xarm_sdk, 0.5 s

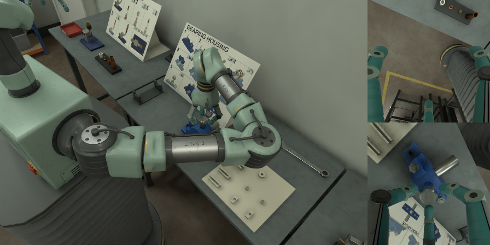R 427 -245 134, 0 0 -100, -19 98 0, 43, tips 0 -30 147, 26 14 146, -26 15 147. L 379 555 324, 0 0 -100, 65 -76 0, 142, tips 0 82 147, 71 -41 147, -71 -41 147. Base. Camera -93 -565 792, 52 41 -75, 62 -78 0
right.set_servo_cartesian([426.6, -245.0, 134.3, -179.9, -0.1, -168.9])
right.set_gripper_position(260)
right.move_thumb(0.0, -30.0, 146.7)
right.move_index(25.7, 14.3, 146.2)
right.move_middle(-25.5, 15.3, 146.5)
left.set_servo_cartesian([378.8, 554.9, 324.1, 179.9, 0.2, 40.5])
left.set_gripper_position(850)
left.move_thumb(0.0, 82.0, 146.6)
left.move_index(71.1, -41.0, 146.5)
left.move_middle(-71.1, -41.0, 146.5)
base.move(0.0, 0.0, 0.0)

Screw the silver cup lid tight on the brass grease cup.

right.set_servo_cartesian([371.9, -253.8, 215.8, -179.9, 0.0, -168.9])
right.set_gripper_position(356)
right.move_thumb(0.0, -37.9, 146.7)
right.move_index(33.0, 18.7, 146.2)
right.move_middle(-32.6, 19.0, 146.5)
left.set_servo_cartesian([378.8, 555.2, 324.1, 179.9, 0.2, 40.5])
base.move(-0.1, 0.0, 0.0)
